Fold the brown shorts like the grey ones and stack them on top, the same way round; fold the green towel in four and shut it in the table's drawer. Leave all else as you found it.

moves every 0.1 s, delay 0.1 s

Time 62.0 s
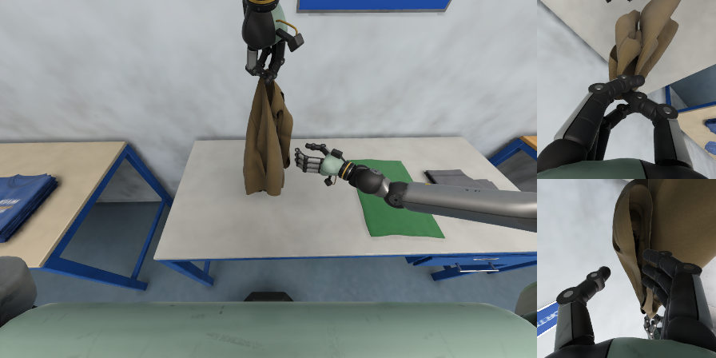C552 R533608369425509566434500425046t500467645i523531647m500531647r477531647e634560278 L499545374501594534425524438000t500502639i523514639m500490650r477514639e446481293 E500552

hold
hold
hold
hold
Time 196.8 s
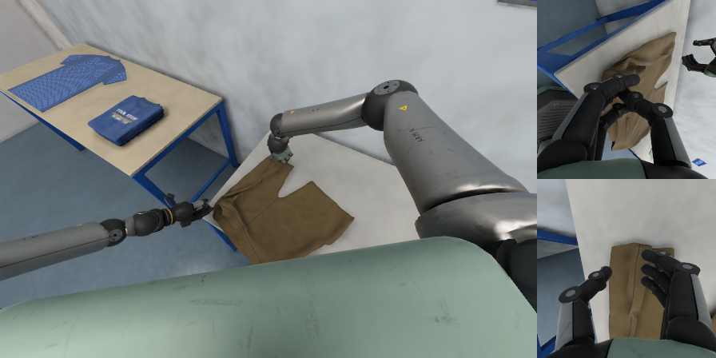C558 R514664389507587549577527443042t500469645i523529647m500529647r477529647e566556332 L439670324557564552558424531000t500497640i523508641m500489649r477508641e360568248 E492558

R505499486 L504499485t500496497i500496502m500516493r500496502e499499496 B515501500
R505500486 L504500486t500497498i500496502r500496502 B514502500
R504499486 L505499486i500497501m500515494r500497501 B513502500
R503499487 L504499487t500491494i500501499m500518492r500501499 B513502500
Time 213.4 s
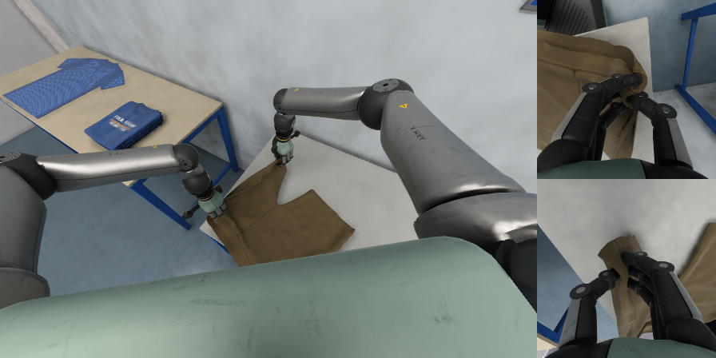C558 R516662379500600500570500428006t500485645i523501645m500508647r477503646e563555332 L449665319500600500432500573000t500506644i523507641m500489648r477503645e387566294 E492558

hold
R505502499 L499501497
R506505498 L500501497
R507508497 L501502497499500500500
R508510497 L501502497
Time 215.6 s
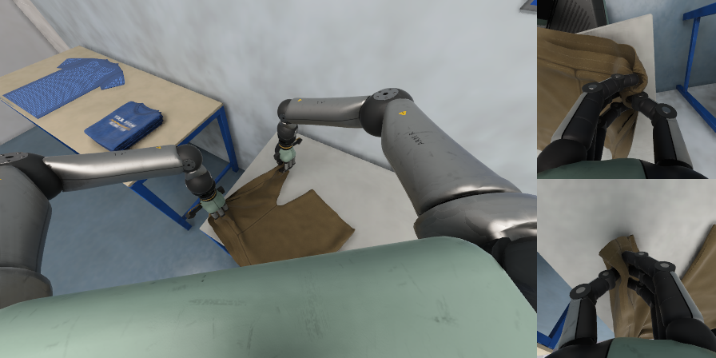C558 R518669376499600499569500428008t500485644i523507646m500511646r477507646e565559331 L451666319500600500432500573000t500506644i523507641m500489648r477503645e388567295 E492558

Rt500478501i500525501m500521500r500525501
Rt500487500i500515500m500512500r500515500
Rt500495500i500506500r500506500
Lr500507496
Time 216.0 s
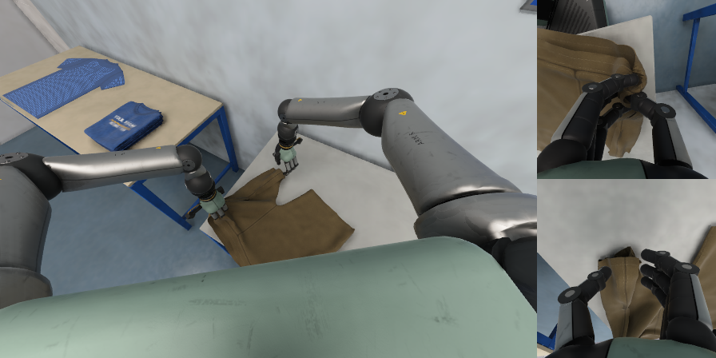C558 R519669376500600500569500428047t500466645i523532647m500531647r477532647e566559331 L451667319500600499432500573000t500504643i523507641m500487648r477508643e388567295 E492558

Lr500507496
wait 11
R500499499501501499500
hold
R500499498500500500500
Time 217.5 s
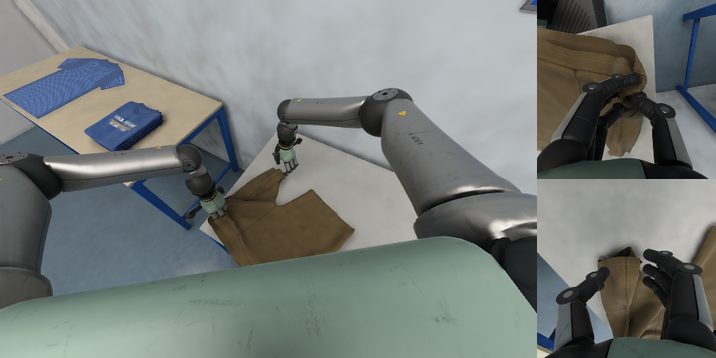C558 R519670376500600500569500427048t500466645i523532647m500532647r477532647e565560331 L451667319500600499432500573000t500504643i523507641m500487648r477508643e388567295 E492558

hold
hold
R499499497
R496499494500501500500
R493500491
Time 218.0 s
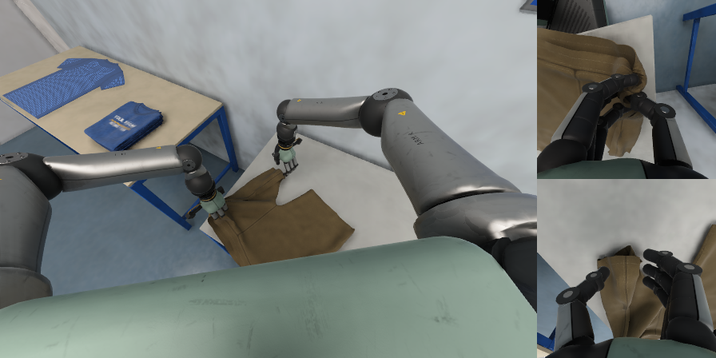C558 R518669375500600500568500427048t500466645i523532647m500532647r477532647e565560331 L451667319500600499432500573000t500504643i523507641m500487648r477508643e388567295 E492558

R491500489500501500500
R489499487500502500500
R488499487500502500500
R487500487500502500500
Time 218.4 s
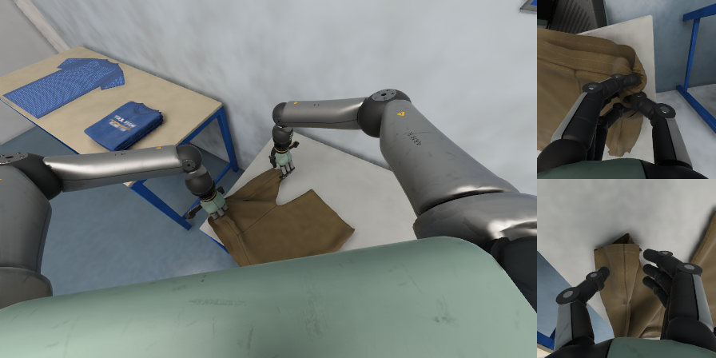C558 R513670370500600500567500425048t500466645i523532647m500532647r477532647e564560331 L451667319500600499432500573000t500504643i523507641m500487648r477508643e388567295 E492558

R487501487500503500500
R487501487
R488501488500502501500
R488503489500502501500
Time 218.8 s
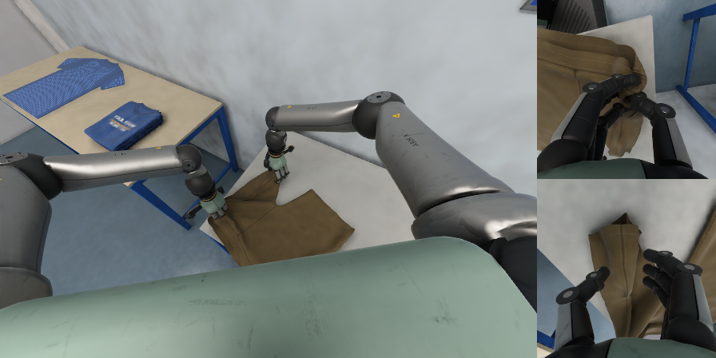C558 R507670365500600500564500423048t500466645i523532647m500532647r477532647e562562331 L451667319500600499432500573000t500504643i523507641m500487648r477508643e388567295 E492558

R488506490500502500500
R489509492500502500500
R493512494
R496513496
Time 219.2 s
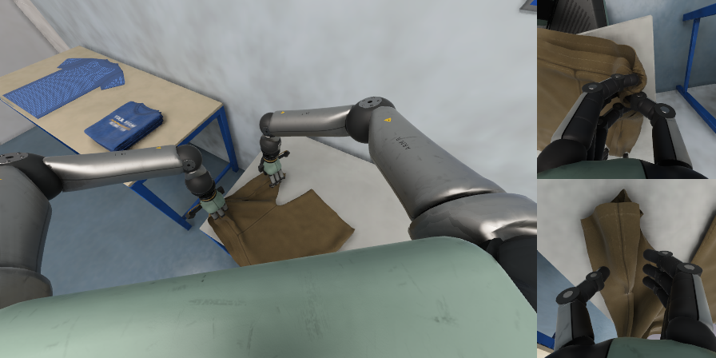C558 R502675362500600500562500421048t500466645i523532647m500532647r477532647e558565330 L451667319500600499432500573000t500504643i523507641m500487648r477508643e388567295 E492558

R499512498
R502512499
R501511498
R501506499
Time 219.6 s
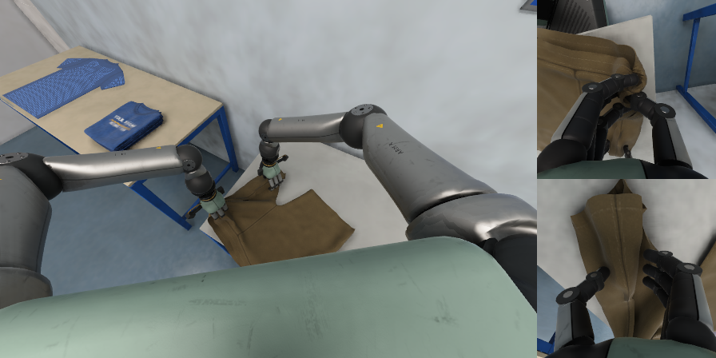C558 R502680361500600500562500421048t500466645i523532647m500532647r477532647e556568329 L451667319500600499432500573000t500504643i523507641m500487648r477508643e388567295 E492558

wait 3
Ri500499500m500499500r500499500
Rt500504500i500496500m500496500r500496500
Rt500505500i500495500m500495500r500495500
Ri500495500m500495500r500495500
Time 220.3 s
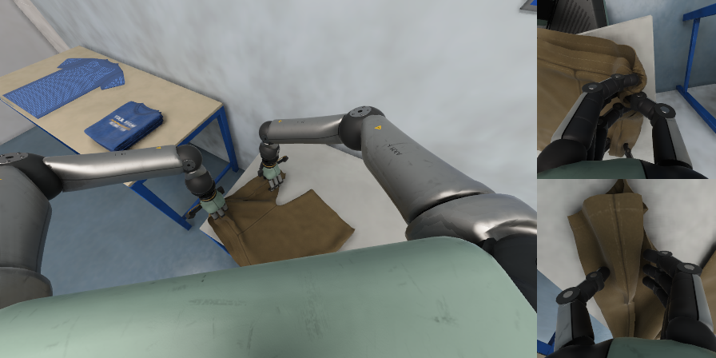C558 R502681362500600500562500421045t500467645i523530647m500530647r477530647e556569329 L451667319500600499432500573000t500504643i523507641m500487648r477508643e388567295 E492558

Rt500505500i500495500m500495500r500495500
Rt500505500i500495500m500495500r500495500
Rt500505500i500495500m500495500r500495500
Rt500505500i500495500m500495500r500495500
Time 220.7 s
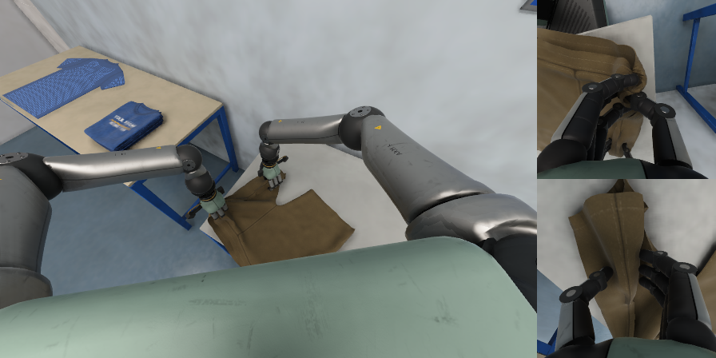C558 R502681362500600500562500421034t500472645i523524647m500524647r477524647e556569329 L451667319500600499432500573000t500504643i523507641m500487648r477508643e388567295 E492558

Rt500505500i500495500m500495500r500495500
Rt500505500i500495500m500495500r500495500
Rt500505500i500495500m500495500r500495500
Rt500505500i500495500m500495500r500495500
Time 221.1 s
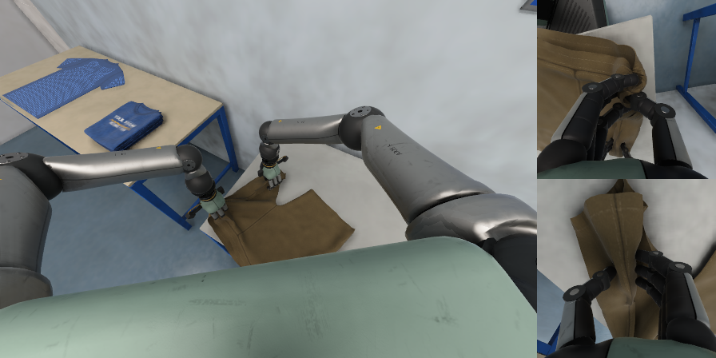C558 R502681362500600500562500421024t500477645i523519647m500519647r477519647e556569329 L451667319500600499432500573000t500504643i523507641m500487648r477508643e388567295 E492558

Rt500505500i500495500m500495500r500495500
Rt500505500i500494500m500495500r500495500
Rt500505500i500494500m500495500r500495500
Rt500506500i500494500m500494500r500495500
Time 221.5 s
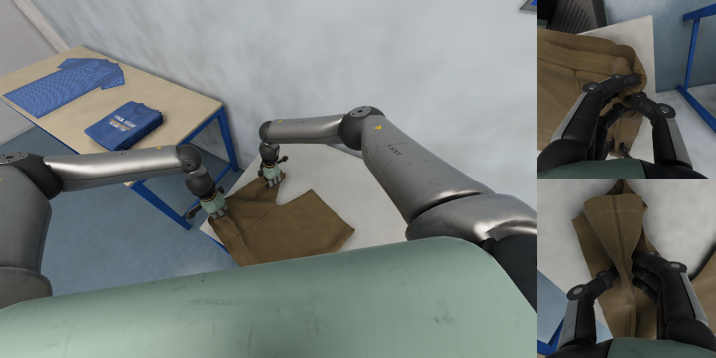C558 R502681362500600500562500421014t500482645i523514647m500514647r477513647e556569329 L451667319500600499432500573000t500504643i523507641m500487648r477508643e388567295 E492558

Rt500506500i500494500m500494500r500494500
Rt500506499i500493499m500494499r500494499
Rt500507499i500493499m500493499r500494499
Rt500507499i500493499m500493499r500494500
